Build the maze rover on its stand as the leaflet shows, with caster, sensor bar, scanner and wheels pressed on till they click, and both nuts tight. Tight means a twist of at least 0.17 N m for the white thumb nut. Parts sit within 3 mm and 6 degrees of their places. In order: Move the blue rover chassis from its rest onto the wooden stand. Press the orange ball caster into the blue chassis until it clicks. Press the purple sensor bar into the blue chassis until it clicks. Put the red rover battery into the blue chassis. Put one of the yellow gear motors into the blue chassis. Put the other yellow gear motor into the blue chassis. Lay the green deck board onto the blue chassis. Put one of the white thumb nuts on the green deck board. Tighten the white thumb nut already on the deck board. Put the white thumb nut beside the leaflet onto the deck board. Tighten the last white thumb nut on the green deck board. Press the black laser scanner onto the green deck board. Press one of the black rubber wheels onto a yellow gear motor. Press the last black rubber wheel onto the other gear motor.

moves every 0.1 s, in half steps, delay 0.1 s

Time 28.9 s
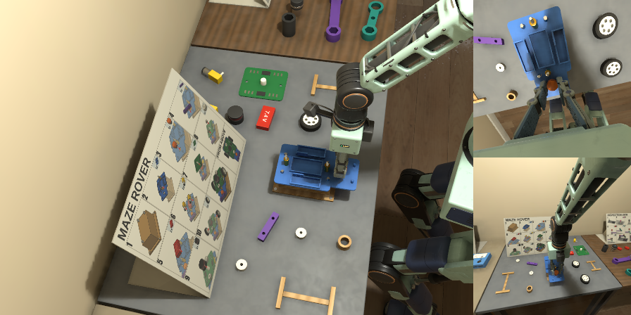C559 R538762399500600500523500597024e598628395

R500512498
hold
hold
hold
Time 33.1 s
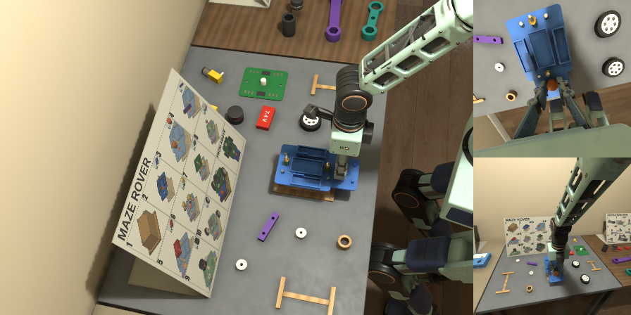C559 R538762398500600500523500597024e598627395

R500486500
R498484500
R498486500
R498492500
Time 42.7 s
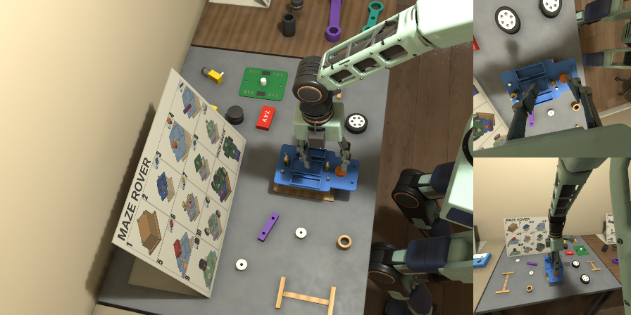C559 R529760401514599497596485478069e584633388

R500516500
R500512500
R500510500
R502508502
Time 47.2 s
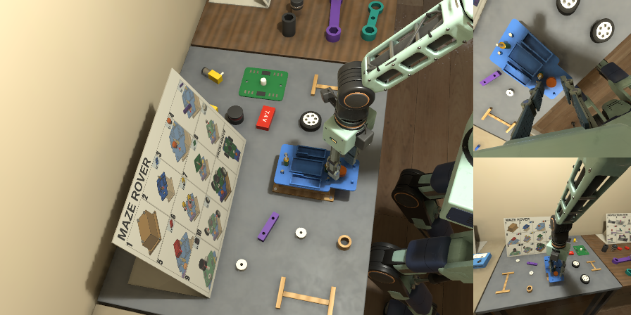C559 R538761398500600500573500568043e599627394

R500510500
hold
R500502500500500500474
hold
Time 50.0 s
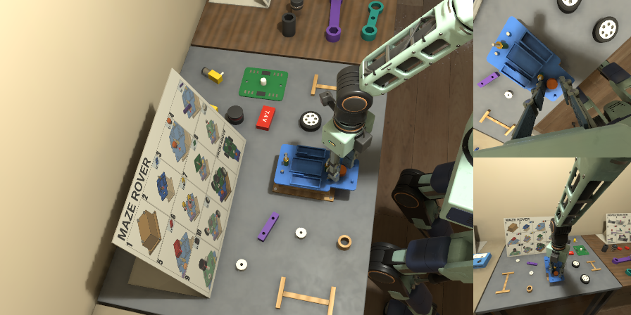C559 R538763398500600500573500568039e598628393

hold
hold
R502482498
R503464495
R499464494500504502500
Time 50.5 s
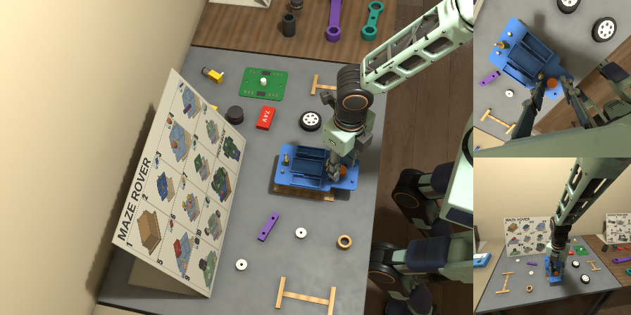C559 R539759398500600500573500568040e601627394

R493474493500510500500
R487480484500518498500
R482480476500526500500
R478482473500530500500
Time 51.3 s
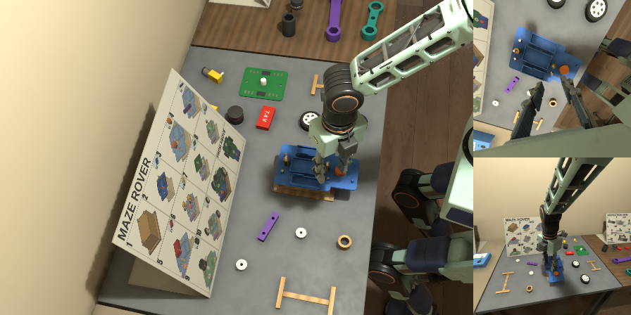C559 R529752390500600500593500537043e598628390

R463510483500532500500
R463508483498532502500
R463508485500532502500
R464508487500534500500
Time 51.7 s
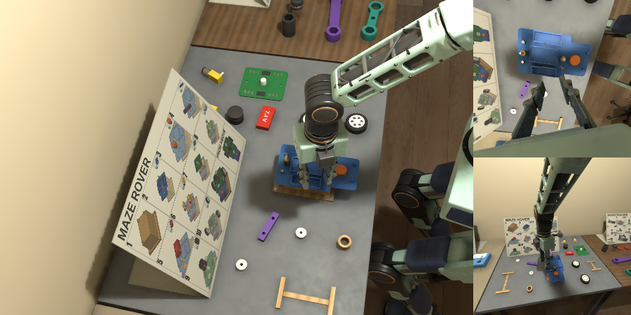C559 R520754386500600500599500512038e591631385

R464506487500532500500
R464506487500532502503
R463508485500532502497
R465508485498532502500
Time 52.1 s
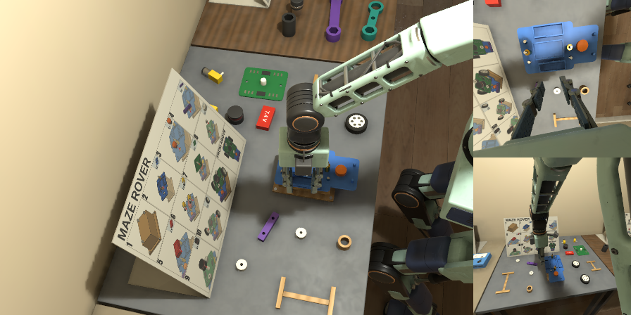C559 R512756383500600500599500487039e584634381

R465508485498532500500
R468512487500528500500
R470520486500524500500
R472534488500524502500
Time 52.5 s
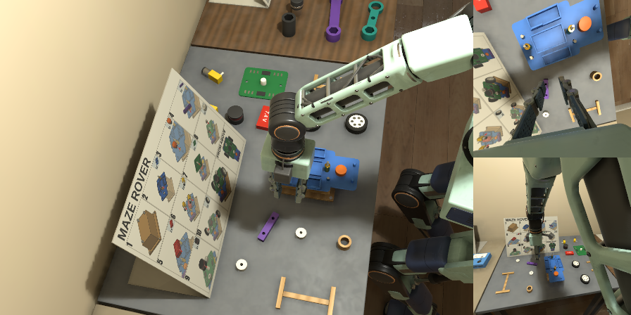C559 R506758381501600500595499468035e579638378

R472546492500522502500
R476550491500520502500
R481546493500518502500
R487534494500512500500
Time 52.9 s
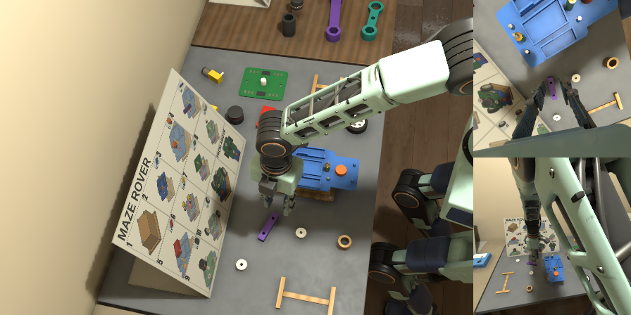C559 R500769378500600500587500451035e570646372

R490522498500508500500
R494510499
hold
hold
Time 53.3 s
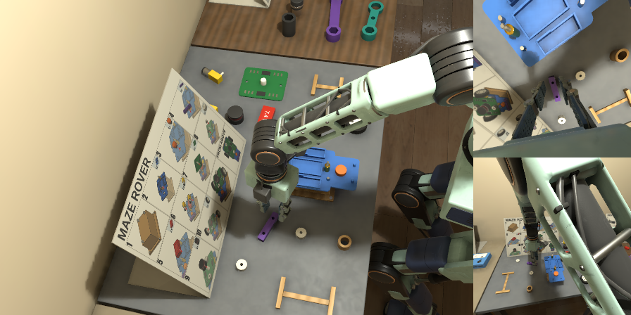C559 R498772378500600500585500448035e568648371

R500500500
R500502500
R500510500
R500516500
R500520500
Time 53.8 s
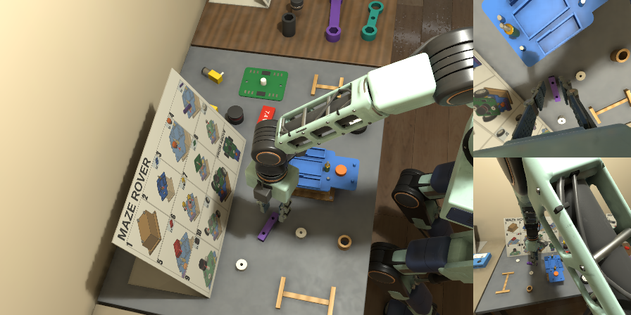C559 R498773378500600500585500448035e567648371

R500520500
R498518500
R498516500
hold
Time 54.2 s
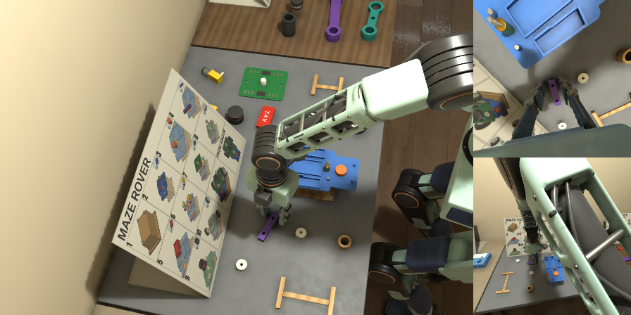C559 R498778378500600500585500448035e565650371

hold
R500500500500500500473
hold
hold
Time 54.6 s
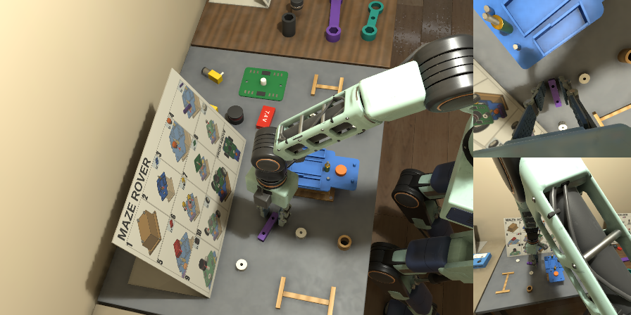C559 R498778378500600500585500448031e565651371

hold
hold
hold
hold
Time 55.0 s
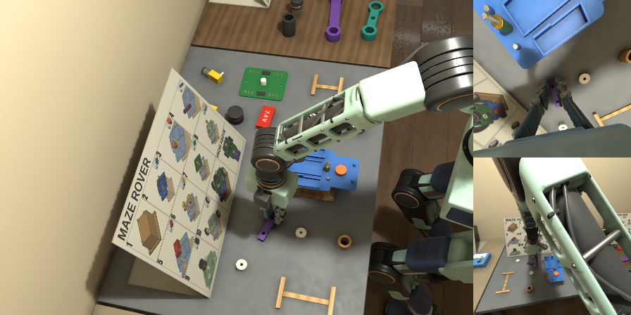C559 R498778378500600500585500448015e565651371

hold
hold
Re498492527
Re495488547
R500500502e493488550
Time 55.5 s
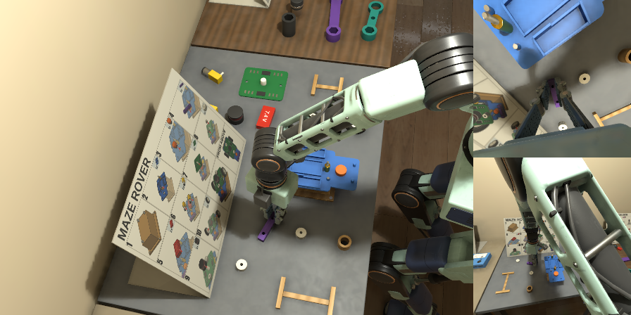C559 R498778378500600501585500448015e564649376

Re493490548
Re493492548
Re493496546
Re493498546
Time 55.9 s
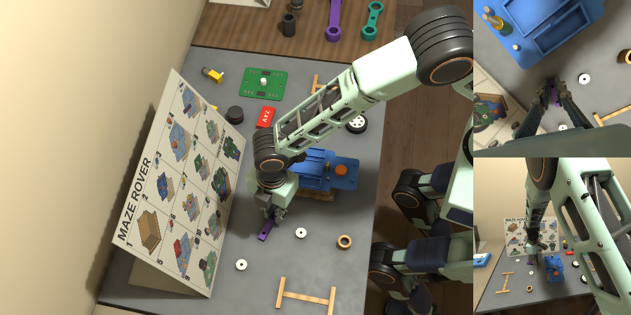C559 R498778378500600501585500448015e562648386

R500490500e500494536
R500474502
R504462499498500500500
R508460497
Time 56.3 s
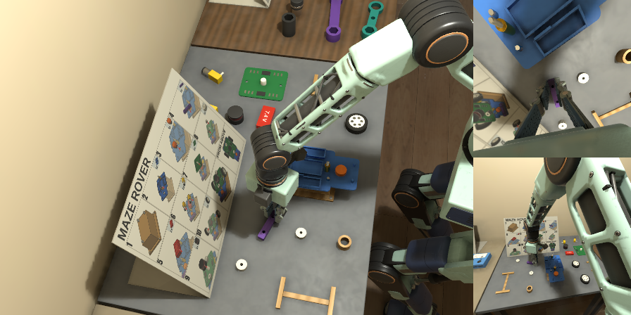C559 R498775378500600500585500448015e564645391

R521460493500496500500
R537454488500490500500
R555450488500486500500
R565448490500484498500
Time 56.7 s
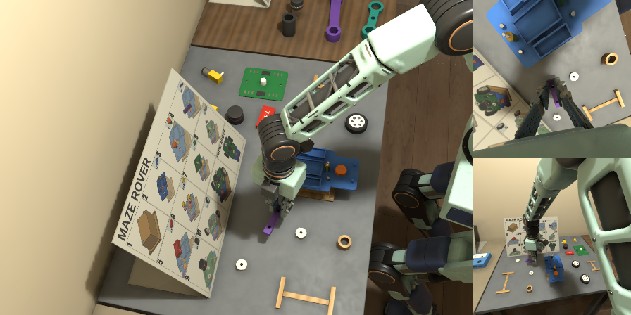C559 R505765377499600500588501452015e574638391

R572460497502484498500
R582480506502484498500
R589494513500484498500
R594498518500484498500
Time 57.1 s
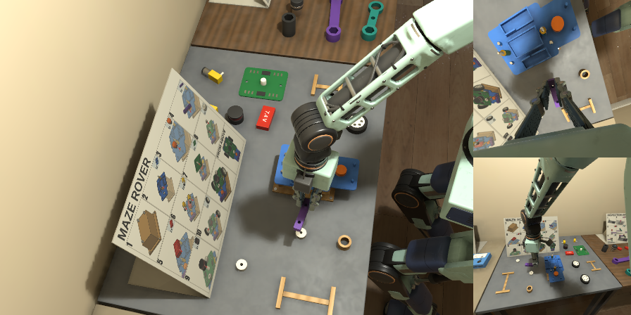C559 R519758376499600500593501462015e586632393

R590496517500484498500
R585494513500484498500
R569496518500488498500
R549500531500492498500
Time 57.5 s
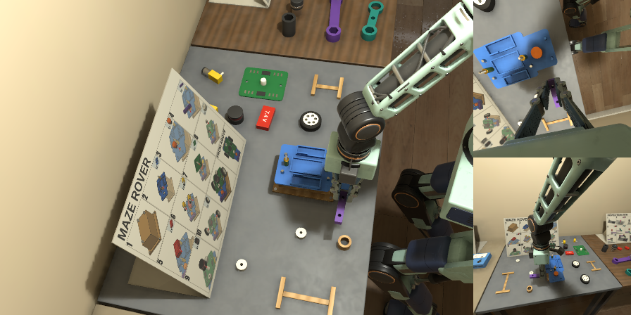C559 R541757380499600500597501475015e606626396

R531504546
R521504556
R515504556
R512502553
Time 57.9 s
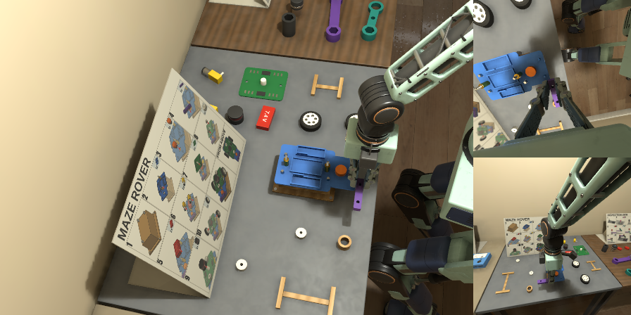C559 R548757390500600499597500477015e610625398

R511502543
R507502533
R503500520
R501500508502500500500
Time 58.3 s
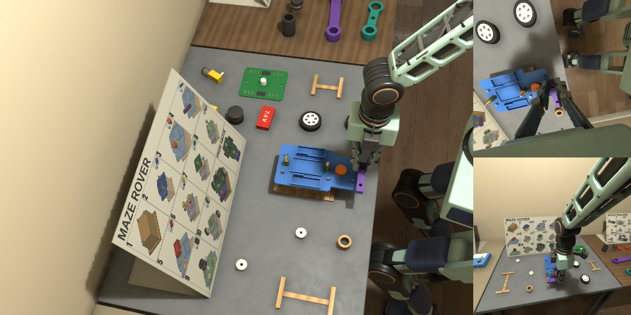C559 R550758399500600499597500477015e612625399

hold
hold
R495502507
R488504516
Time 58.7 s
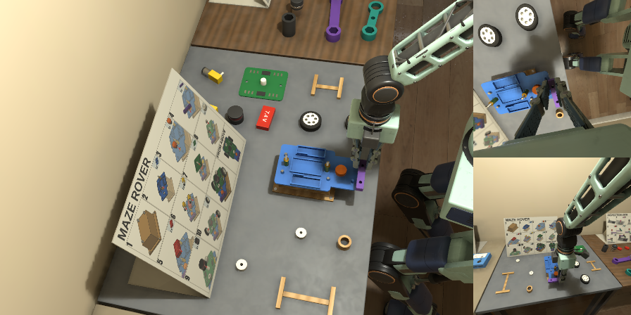C559 R550758400500600500597500477015e612625399

R485506519
R486504516500498500500
R492504511
R495506507
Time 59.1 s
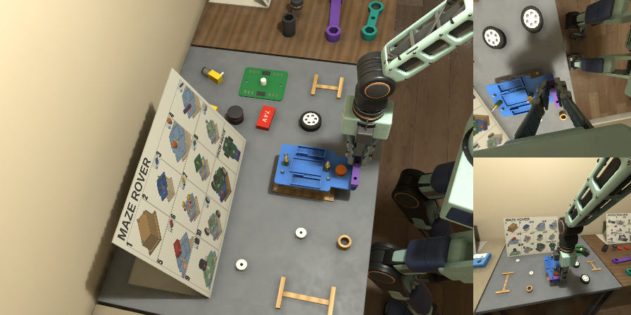C559 R547759403500600500598500478015e608625400

R496506503
R498506500
hold
hold
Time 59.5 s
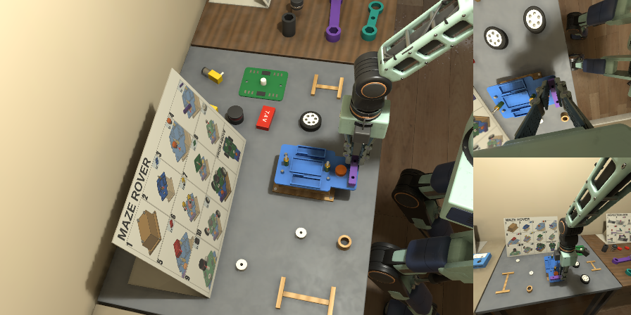C559 R546760404500600500598500478015e606625400

hold
R500502500
R500504500
R500506500
R500508500
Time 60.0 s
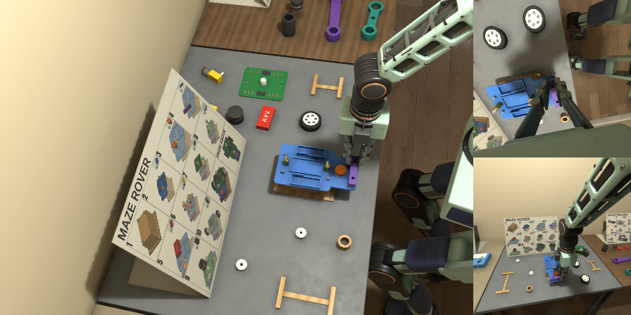C559 R546761404500600500598500478015e606626400

R500506502
R500506502
R500506500
R500506500
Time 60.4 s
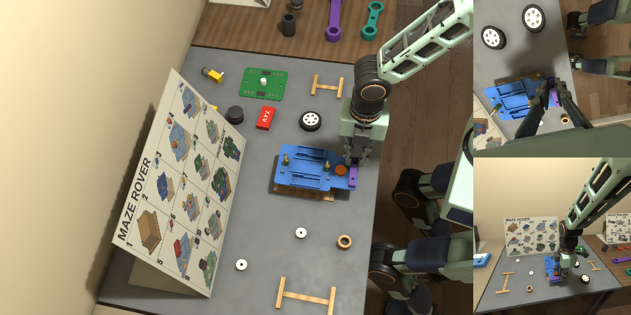C559 R546762404500600500598500478015e605626400

R500506500
R502508502
hold
hold
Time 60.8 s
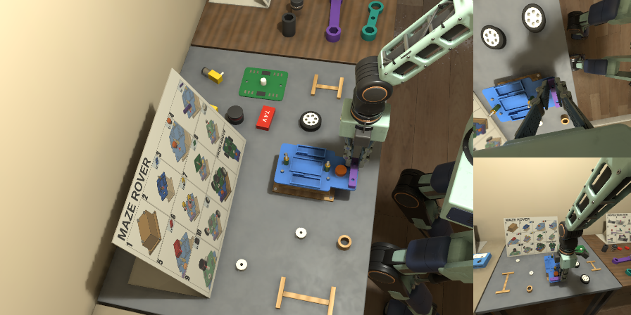C559 R546763404499600500598501479015e605626400

hold
R500502502
R500500502
R500498502
R500498502500502500514
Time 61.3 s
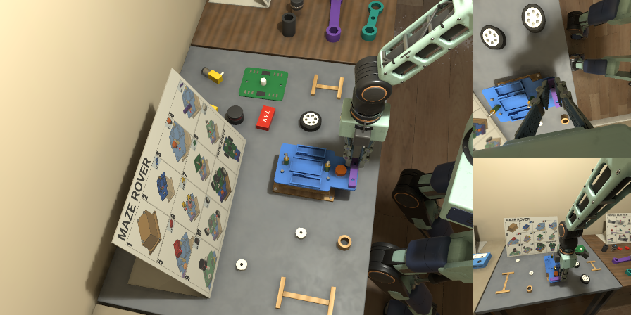C559 R546763404500600500598500479015e604626400

R500498502500502500513
R502498500500500500500
hold
hold
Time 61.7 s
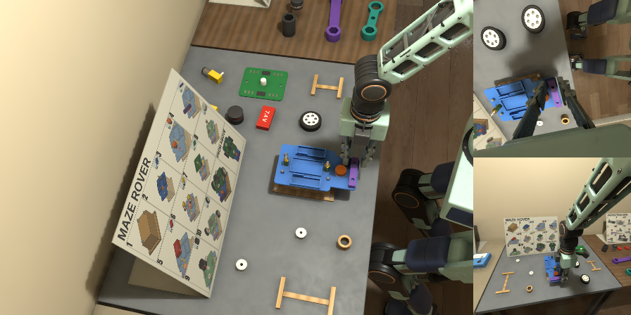C559 R547762404500600500598500478028e605626400

hold
R500486500500500500505
R498474500500500500518
R490476503500500498500
R483488505499500496527
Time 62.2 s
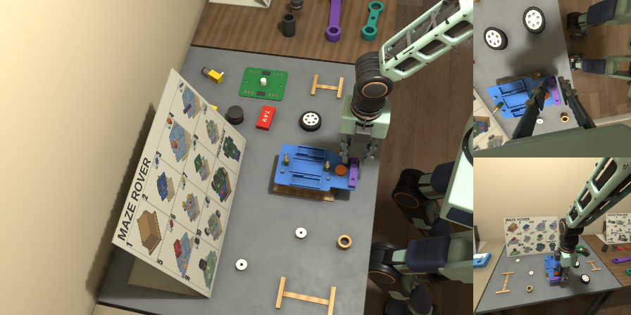C559 R546759404500600500598500478043e608625400

R475498506499500494500
R471504507499500492530
R467504507499500492500e455512513
R466504505499500494520
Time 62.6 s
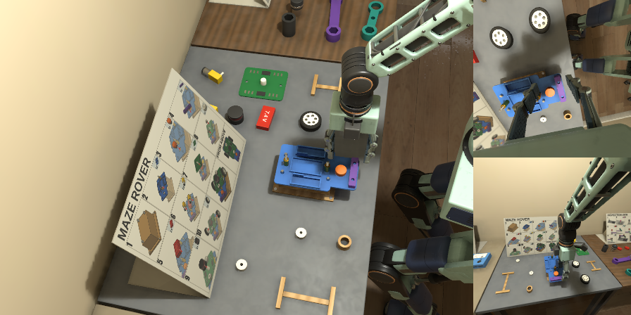C559 R541758406505600499597495478080e599627401

R472504500497500496500
R478504491499500496510
R481506485500500498500
R485508478
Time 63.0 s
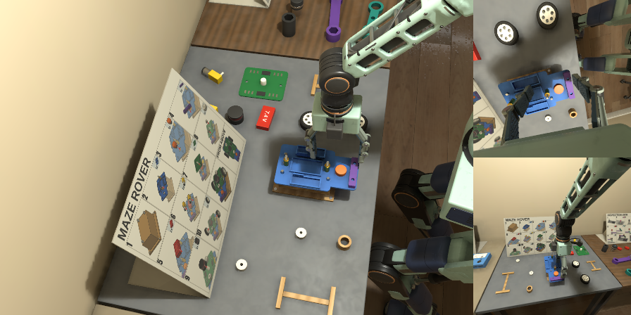C559 R535759405509600498597491478098e594629402

R488508477
R491508479
R494512489
R500514498500500500505
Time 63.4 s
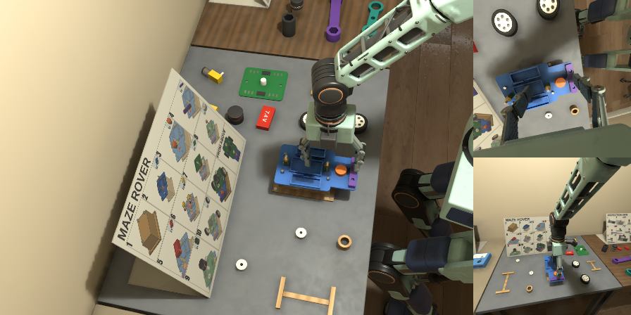C559 R532761400509600498597491478098e590630401

hold
R500502500
R500500500500500502497
hold
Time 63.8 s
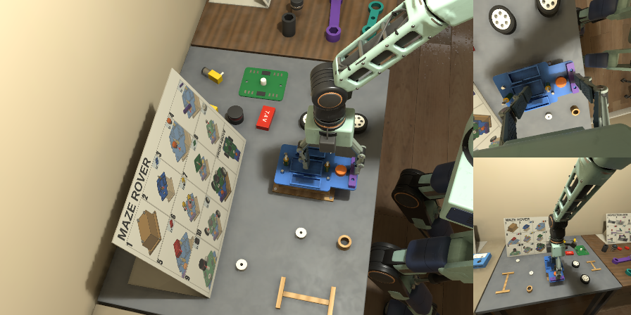C559 R532763400509600498597491478103e589631402

R500500500500500500500
hold
R500500500
hold
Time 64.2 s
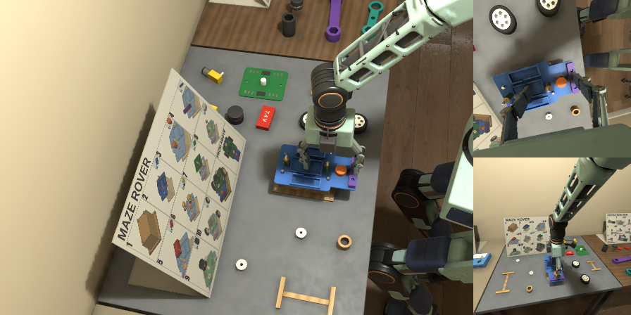C559 R532763400508600498597491478100e589630401

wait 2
R500502500
R500504500
R500506500
R500506500
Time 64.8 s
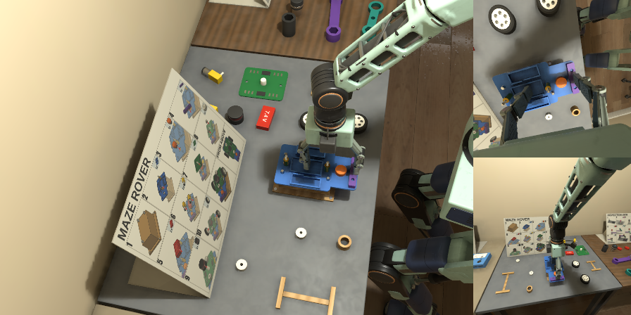C559 R532763400508600498597491478100e589631401

R498506500
R498506500
R498506500
R500508500
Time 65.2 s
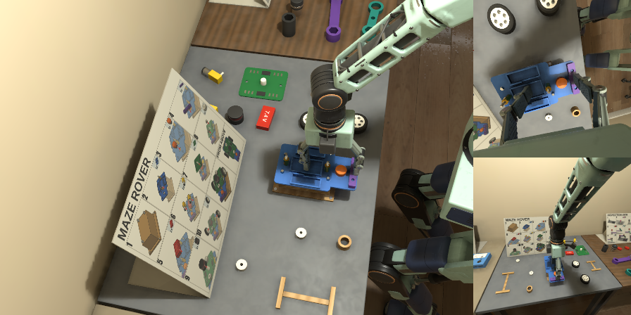C559 R532764400509600498597491478100e588631402

R500510500
R500512500
hold
R500512500
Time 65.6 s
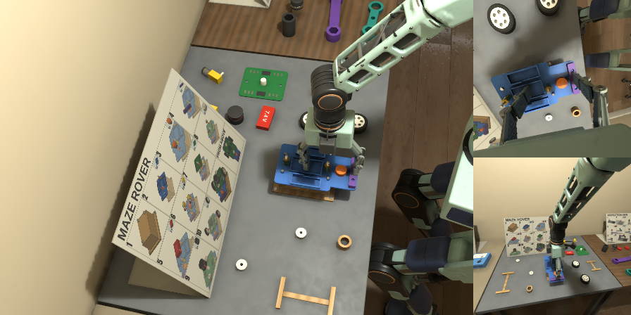C559 R532764400509600498597491478101e588631402

hold
hold
R500516500
R500518500
R500520500
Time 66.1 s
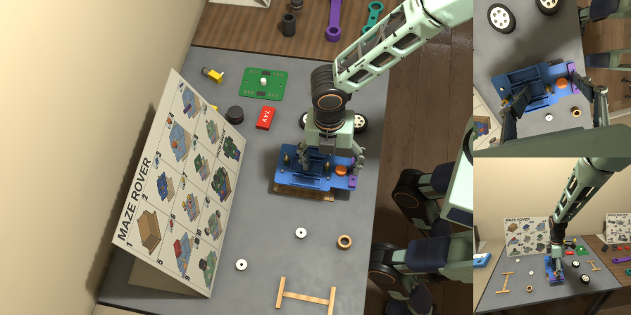C559 R532764400508600498597491478102e588631402

R502524500
R502526500500500500507
R502528500
hold
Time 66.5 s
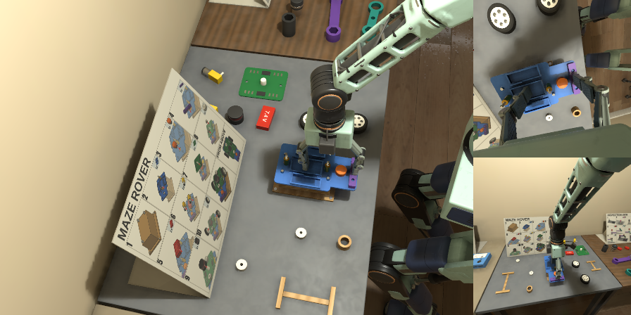C559 R532764400508600498597491478103e587631402

R502528500
hold
hold
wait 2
R502520500
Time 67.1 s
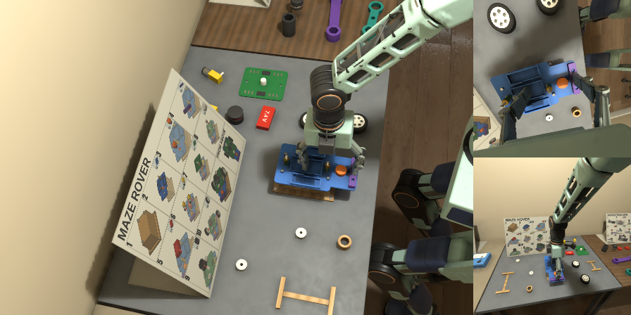C559 R532764400509600498597491478104e587631402

R502514500
R502506500
R500498500
R498488500
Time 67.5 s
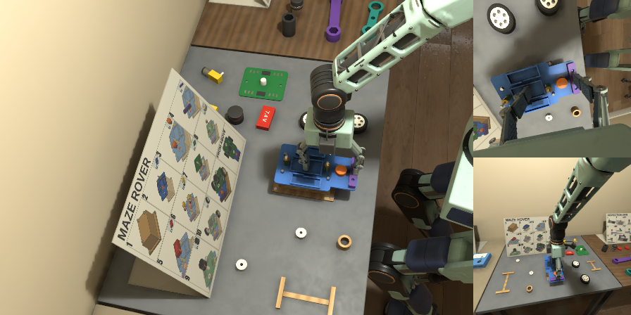C559 R532764400509600498597491478101e588631402

R500478502
R505478509
R511484517500500500495
R512490524
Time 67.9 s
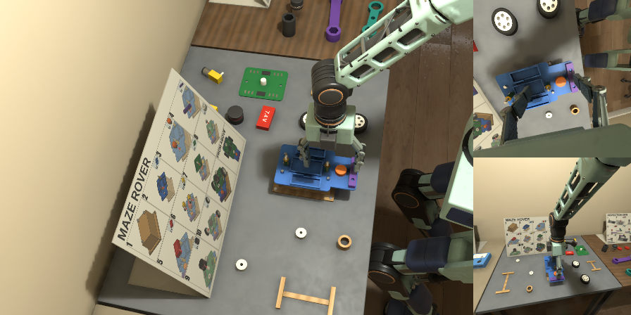C559 R533760402508600498597491478100e592629402

R514492526500500500480
R519496517500500502500
R525496506501500504471
R530496497501500506500
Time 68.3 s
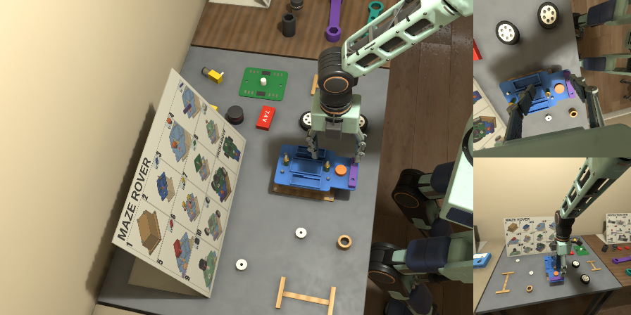C559 R537758406507600498597492478078e597628402

R531498493503500506468
R531498491503500506500
R529498493501500506482
R526502496501500506500
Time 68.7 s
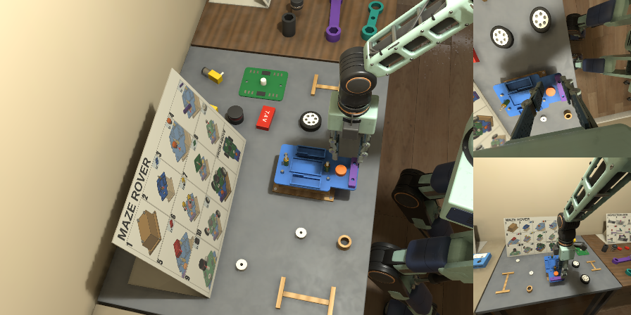C559 R543758405503600499598497478042e604626401

R518506497501500504492
R508510497
R502514500
R500516500
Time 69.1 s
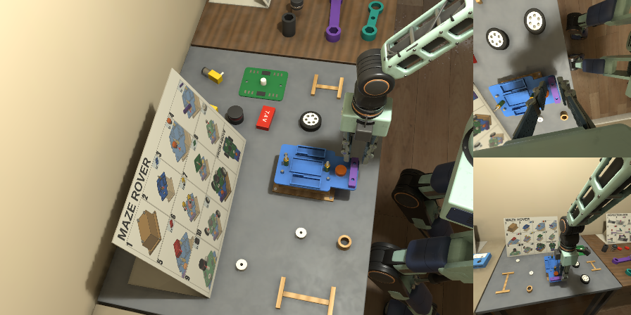C559 R547759404500600500598500478028e608625400

R500514500
R500512500
R498512500
R498508500
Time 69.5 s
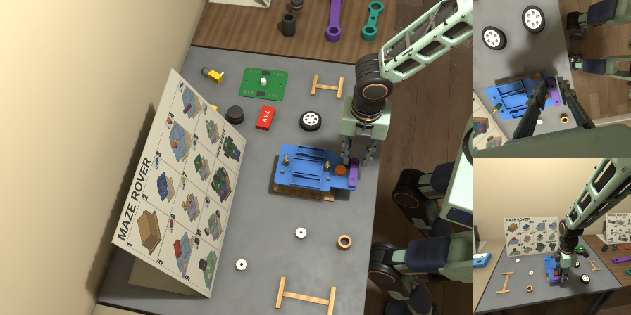C559 R547762404500600500598500478028e605626401

hold
hold
R500500500500500500480
hold
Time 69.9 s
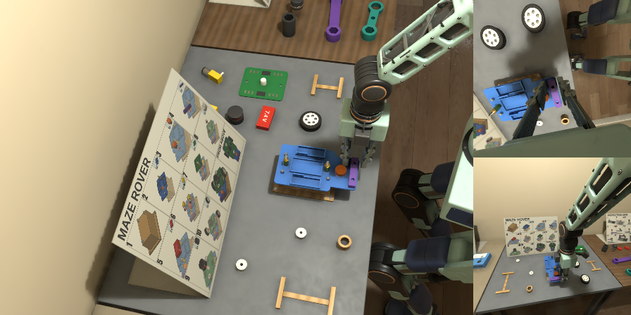C559 R546763404500600500598500478028e605626401

hold
hold
hold
hold
